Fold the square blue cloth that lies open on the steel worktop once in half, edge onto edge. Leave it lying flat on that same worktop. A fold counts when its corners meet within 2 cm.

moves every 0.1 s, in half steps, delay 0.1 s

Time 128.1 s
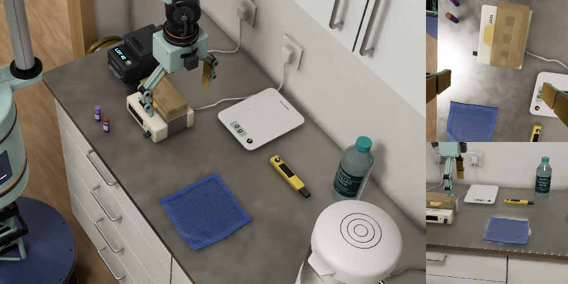C550 R504860583500600500583500556176e443675577

hold
R507500493
R516500479500500500481
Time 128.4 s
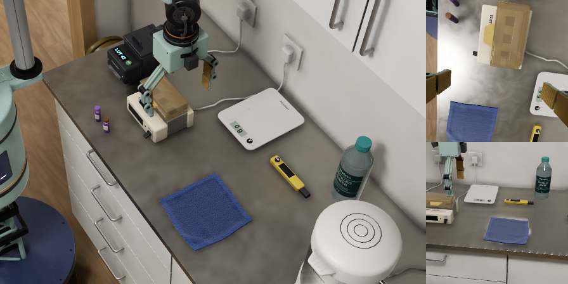C550 R504860583500600500583500556176e443675577

R529500461
R539500447499502501470
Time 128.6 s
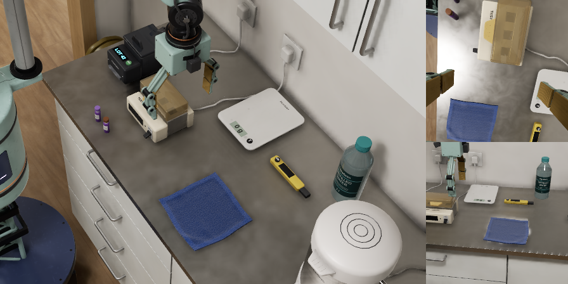C550 R506860580500600500583500556161e444675576

R548502433
R555504426499502501470
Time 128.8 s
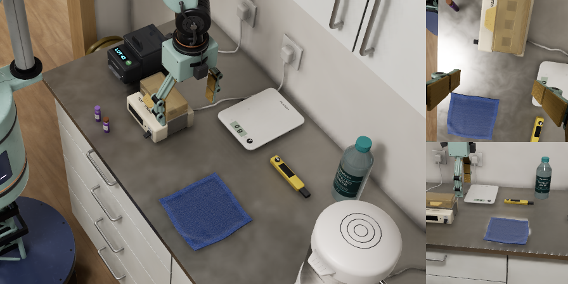C550 R511860574499600500583501556142e446676573

R556506422
R558506423496502499470
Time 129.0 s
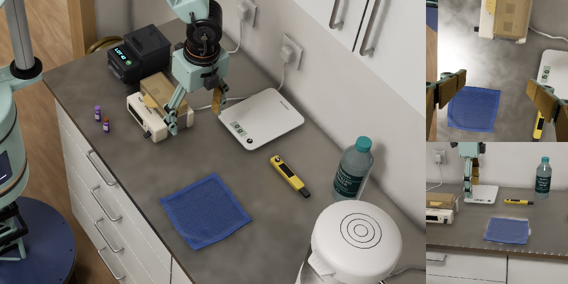C550 R517860566498600501583501555122e450679568

R558510423
R558514423496502499470
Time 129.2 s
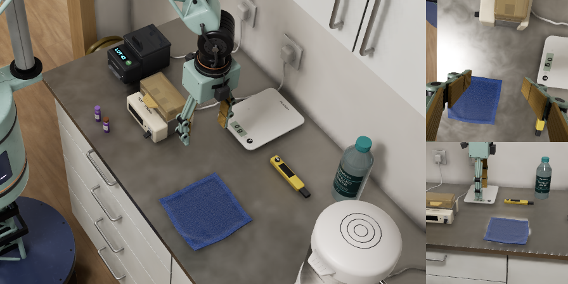C550 R523861557497600500584502555103e454681563

R556522422
R556528424496502499470
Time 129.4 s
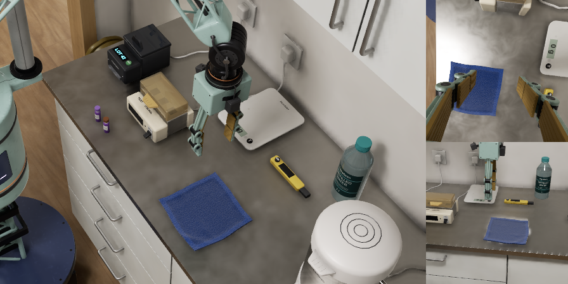C550 R530863549497600500584503554083e458685559

R550536432496502499500
R542542444496502499470
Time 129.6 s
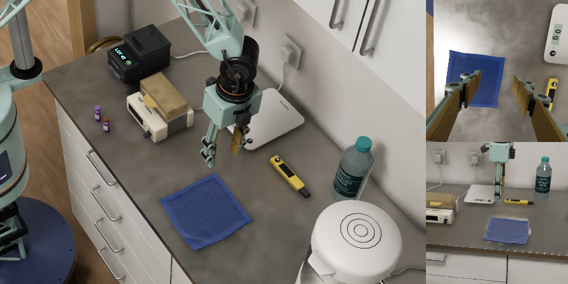C550 R536866541496600500584503554064e463689554

R530540460
R520536475
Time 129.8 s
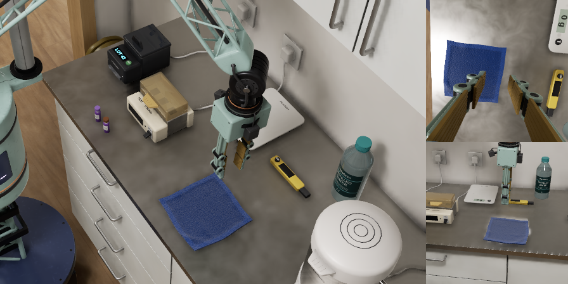C550 R540871535495600500585504553044e469694550

R510528485
R507520493496500499500
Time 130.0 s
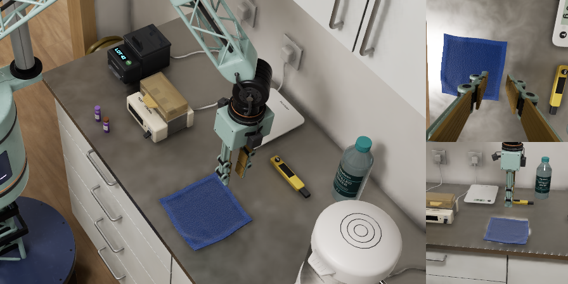C550 R542874533496600499585504553041e472697548

R503510497
hold
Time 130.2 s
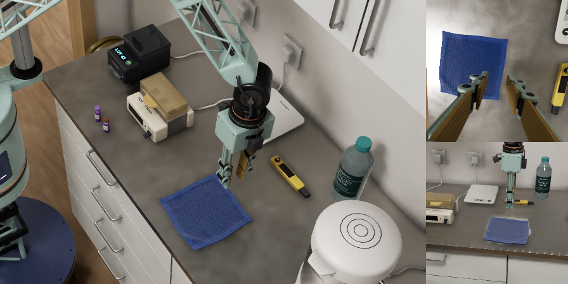C550 R542876532496600498585505553041e473699547

hold
hold
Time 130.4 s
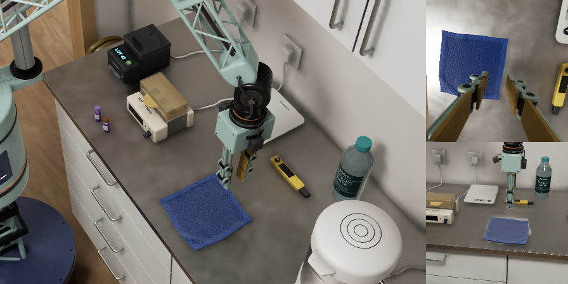C550 R542876532496600498585505553041e474699548

R500502500
R500512500
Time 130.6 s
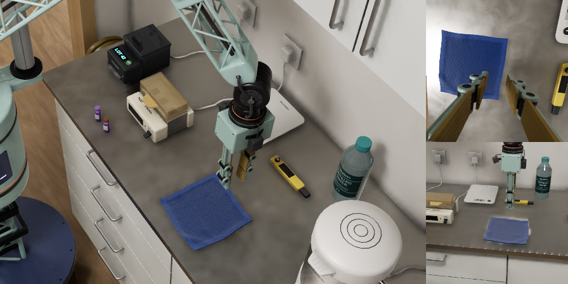C550 R542876532496600497585505553041e474699548

R500524500
R500540500
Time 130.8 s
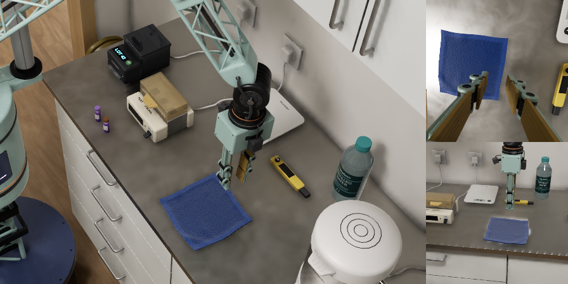C550 R542878532496600497585505553041e474700548

R499548501
R500554500
